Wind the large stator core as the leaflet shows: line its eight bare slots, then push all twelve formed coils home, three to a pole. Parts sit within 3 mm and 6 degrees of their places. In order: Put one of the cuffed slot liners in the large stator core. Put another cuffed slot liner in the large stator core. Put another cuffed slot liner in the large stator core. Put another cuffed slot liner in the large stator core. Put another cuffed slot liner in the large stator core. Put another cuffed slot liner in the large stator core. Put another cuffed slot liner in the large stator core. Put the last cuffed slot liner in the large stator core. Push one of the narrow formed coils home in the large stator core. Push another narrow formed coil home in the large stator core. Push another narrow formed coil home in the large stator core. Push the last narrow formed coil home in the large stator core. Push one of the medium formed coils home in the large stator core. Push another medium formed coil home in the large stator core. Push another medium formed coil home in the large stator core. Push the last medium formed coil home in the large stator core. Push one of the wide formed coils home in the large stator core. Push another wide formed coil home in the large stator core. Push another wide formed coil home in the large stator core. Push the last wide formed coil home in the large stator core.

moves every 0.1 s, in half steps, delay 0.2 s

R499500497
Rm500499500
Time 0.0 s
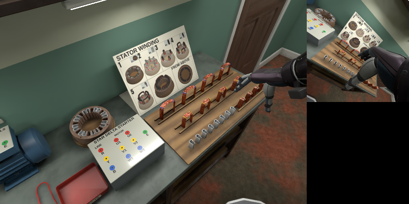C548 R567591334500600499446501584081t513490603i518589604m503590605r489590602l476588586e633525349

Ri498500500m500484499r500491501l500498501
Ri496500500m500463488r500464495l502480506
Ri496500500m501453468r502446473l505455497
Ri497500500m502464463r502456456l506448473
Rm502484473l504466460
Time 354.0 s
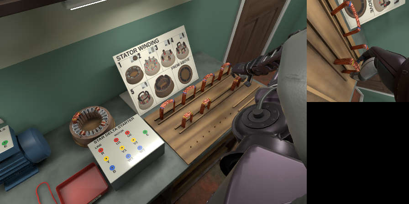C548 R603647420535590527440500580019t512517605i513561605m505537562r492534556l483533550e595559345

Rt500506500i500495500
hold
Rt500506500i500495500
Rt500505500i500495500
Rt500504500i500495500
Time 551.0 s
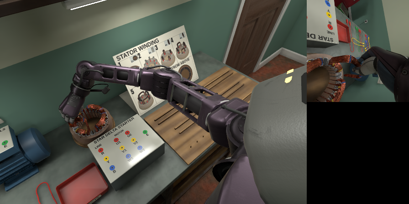C548 R419626348459590510472498404000t513533605i514549605m506537558r492534552l482534546e505591353

hold
hold
hold
hold
hold
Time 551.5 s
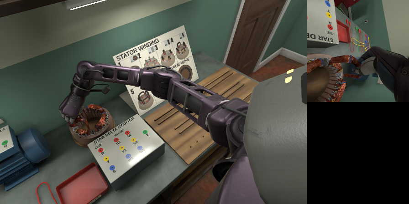C548 R419626348459590511472498404000t513533605i514549605m506537558r492534552l482534546e506591353

hold
hold
Rt501506498r500500499
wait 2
R501500498503500495500
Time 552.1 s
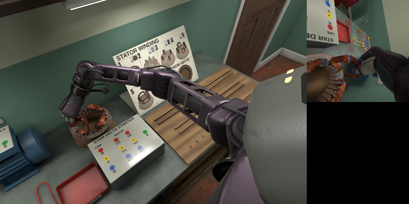C548 R419626348459590510472498404000t513533605i514549605m506537558r492534551l482534546e506592353

R500502500505498491500e487482499
R499502502506498490500
R499502502507498492500
R501508498
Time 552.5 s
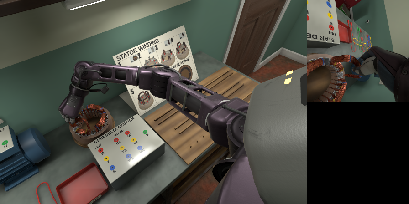C548 R419627349462592512472501404000t514533605i514549605m506537558r492534551l482534546e504590352

R504516498502500497500
R504518498501500498500
R501514498
R501508498
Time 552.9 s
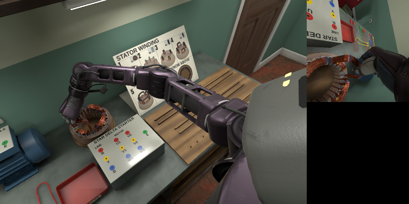C548 R419629349465593514473505404000t514533605i514549605m506537558r492534551l482534546e502589352

hold
hold
hold
hold
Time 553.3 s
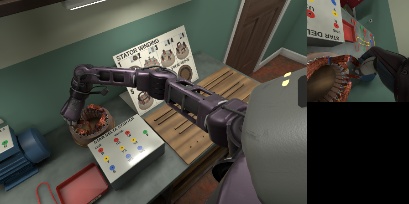C548 R419631349465593514473505404000t514533605i514549605m506537558r492534551l482534546e502590351

hold
hold
hold
hold
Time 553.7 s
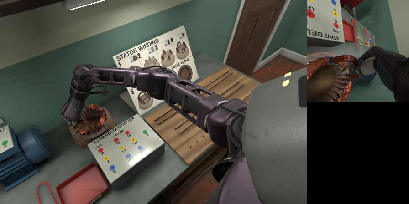C548 R419631349465593514473505404000t514533605i514549605m506537558r492534551l482534546e502590351

hold
hold
R500498496500496500500
hold
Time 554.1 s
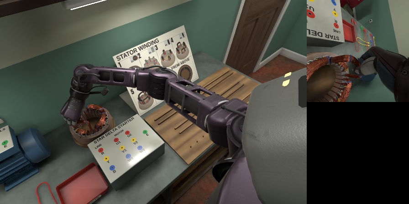C548 R419631349465593514473505404000t514533605i514549605m506537558r492534551l482534546e502590351

R500498496
hold
R500500496
R500502496
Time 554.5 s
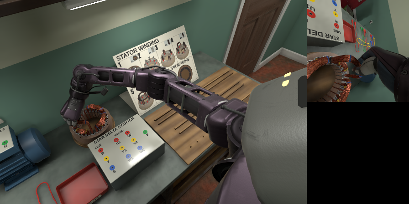C548 R419631349465593513475504403000t514533605i514549605m506537558r492534551l482534546e502590351

Rt499505499
R501502498
R501502498
R502502497
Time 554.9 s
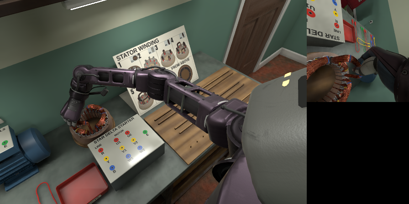C548 R418632349465593513475505403000t514533605i514549605m506537558r492534551l482534546e502590351

R500504496
R499506497
R499506497501500498500
R501504498
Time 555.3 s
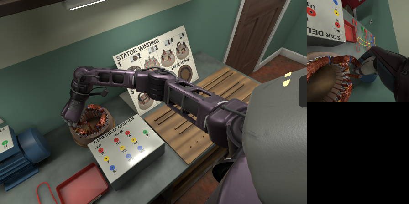C548 R418633349465593513475504403000t513533605i514549605m506537558r492534551l482534546e502591351

hold
hold
hold
hold
hold
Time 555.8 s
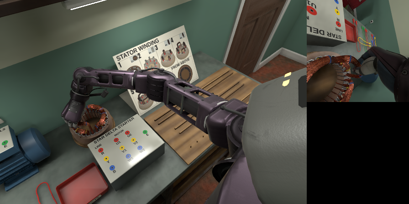C548 R418634349466593514475505403000t513532605i514549605m506537558r492534551l482534546e501591350

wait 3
R500498496t501506498
R500498496500504500500
R499498497500506500500
R501500498
R501502498
R502504497
